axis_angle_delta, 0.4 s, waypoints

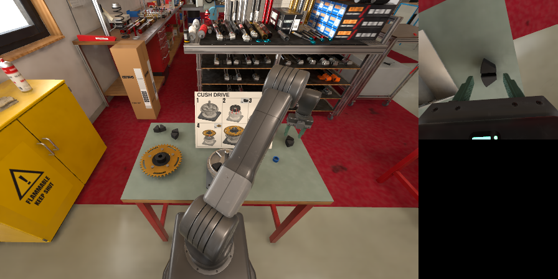R 576 -456 66, 0 0 -100, -25 -97 0, 62. Base. Head 0 45. Camera -86 -2 693, 71 0 -71, 0 -100 0

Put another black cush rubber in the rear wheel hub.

position: -0.2 0.0 -0.5; gripper: 5.9
base: 0.0 0.0 0.0
